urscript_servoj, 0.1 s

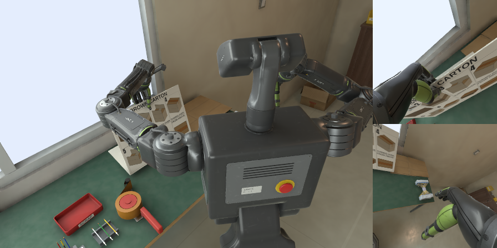R joints 74 51 -45 132 -114 109 -115, 410 -196 385, 0 0 -100, 100 0 0, 96, tips 15 -12 123, 21 106 124, 4 106 125, -13 107 122, -28 104 102. L joints 88 41 -81 68 63 -85 63, 622 330 282, -17 -12 -98, -77 -60 21, 0, tips 16 -35 123, 21 -47 125, 5 -47 125, -13 -53 120, -27 -50 109. Torso joints 475. Base. Camera -484 206 942, 81 -4 -58, -10 -99 -6
servoj([1.2950, 0.8879, -0.7893, 2.3103, -1.9863, 1.9056, -2.0125]) # right
rq_move(0) # right
set_thumb([0.015, -0.012, 0.123]) # right
set_index([0.021, 0.106, 0.124]) # right
set_middle([0.004, 0.106, 0.125]) # right
set_ring([-0.013, 0.107, 0.122]) # right
set_little([-0.028, 0.104, 0.102]) # right
servoj([1.5322, 0.7191, -1.4148, 1.1819, 1.1037, -1.4883, 1.1048]) # left
rq_move(255) # left
set_thumb([0.016, -0.035, 0.123]) # left
set_index([0.021, -0.047, 0.125]) # left
set_middle([0.005, -0.047, 0.125]) # left
set_ring([-0.013, -0.053, 0.120]) # left
set_little([-0.027, -0.050, 0.109]) # left
set_torso([0.475])
set_base([0.000, 0.000, 0.0000])

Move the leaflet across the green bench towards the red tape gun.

servoj([1.2956, 0.8881, -0.7886, 2.3122, -1.9848, 1.9068, -2.0108]) # right
servoj([1.5328, 0.6976, -1.3964, 1.0011, 1.1048, -1.4264, 0.9604]) # left
set_thumb([0.019, -0.060, 0.112]) # left
set_index([0.018, -0.030, 0.116]) # left
set_middle([0.005, -0.040, 0.121]) # left
set_little([-0.027, -0.050, 0.108]) # left
set_base([0.000, 0.000, -0.0002])
